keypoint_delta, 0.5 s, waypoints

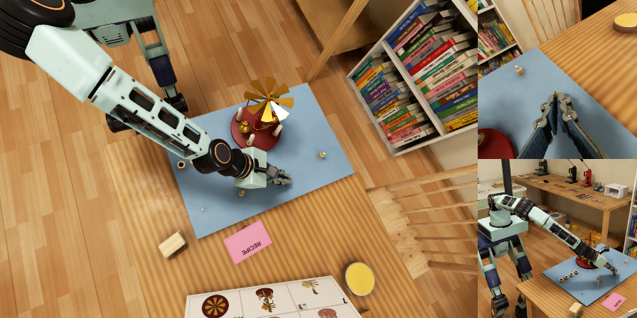R 203 647 129, 76 65 -3, -4 1 -100, 3. Base. Camera 701, 10 96 28, 99 -10 0

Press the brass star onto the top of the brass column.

R480356558499501475496501485
